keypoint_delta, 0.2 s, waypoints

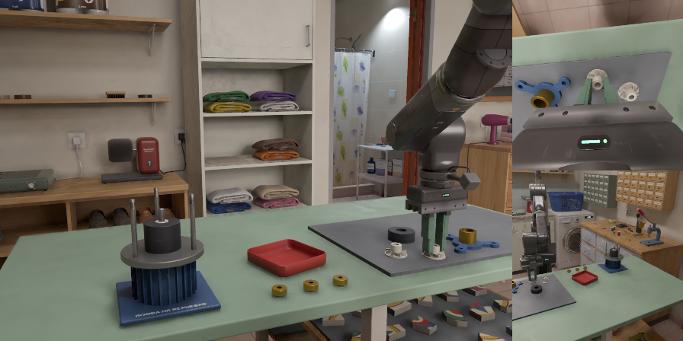R 352 286 827, 0 100 -1, -94 0 -34, 20. Camera 318, 0 16 99, 100 1 0

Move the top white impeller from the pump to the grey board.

R500500500511500504489500496
